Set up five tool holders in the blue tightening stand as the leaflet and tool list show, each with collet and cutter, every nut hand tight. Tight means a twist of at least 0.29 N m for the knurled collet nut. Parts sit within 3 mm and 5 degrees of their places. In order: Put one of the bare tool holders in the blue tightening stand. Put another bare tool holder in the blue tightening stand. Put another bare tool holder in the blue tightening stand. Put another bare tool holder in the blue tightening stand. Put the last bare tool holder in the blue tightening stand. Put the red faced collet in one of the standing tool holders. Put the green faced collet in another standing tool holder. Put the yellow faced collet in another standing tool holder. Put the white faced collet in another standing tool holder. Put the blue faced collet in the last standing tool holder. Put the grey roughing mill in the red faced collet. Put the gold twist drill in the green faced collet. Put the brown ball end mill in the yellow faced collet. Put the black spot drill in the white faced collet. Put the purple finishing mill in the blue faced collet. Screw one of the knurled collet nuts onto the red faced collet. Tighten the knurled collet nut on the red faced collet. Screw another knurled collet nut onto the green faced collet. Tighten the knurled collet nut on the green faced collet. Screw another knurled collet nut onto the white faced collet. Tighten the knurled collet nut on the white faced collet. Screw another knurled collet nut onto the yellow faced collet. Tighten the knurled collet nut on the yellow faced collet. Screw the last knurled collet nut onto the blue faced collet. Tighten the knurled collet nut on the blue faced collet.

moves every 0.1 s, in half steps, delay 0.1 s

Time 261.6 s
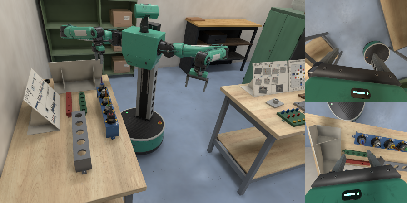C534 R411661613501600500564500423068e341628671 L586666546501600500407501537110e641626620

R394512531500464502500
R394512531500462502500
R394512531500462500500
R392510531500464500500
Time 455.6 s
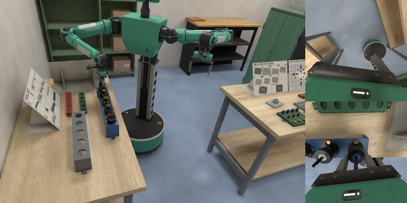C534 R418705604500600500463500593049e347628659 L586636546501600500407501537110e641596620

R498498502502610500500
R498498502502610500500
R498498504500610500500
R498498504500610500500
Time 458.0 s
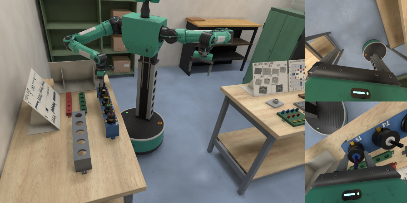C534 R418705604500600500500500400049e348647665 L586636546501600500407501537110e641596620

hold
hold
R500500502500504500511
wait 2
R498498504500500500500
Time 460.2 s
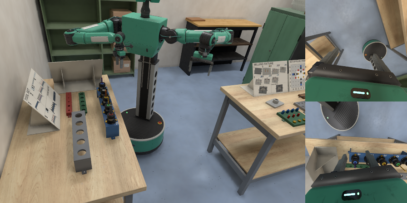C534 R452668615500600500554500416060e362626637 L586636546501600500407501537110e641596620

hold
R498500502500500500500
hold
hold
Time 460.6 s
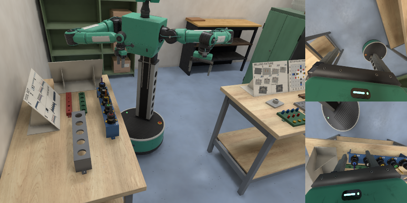C534 R453667616500600500556500417060e364625636 L586636546501600500407501537110e641596620

hold
hold
hold
hold
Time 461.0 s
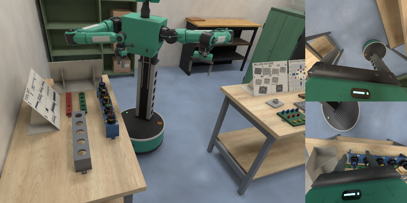C534 R454667616500600500556500417060e364625635 L586636546501600500407501537110e641596620

hold
hold
hold
hold
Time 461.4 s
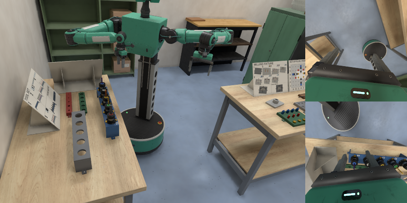C534 R454667616500600500556500417060e364625635 L586636546501600500407501537110e641596620

done
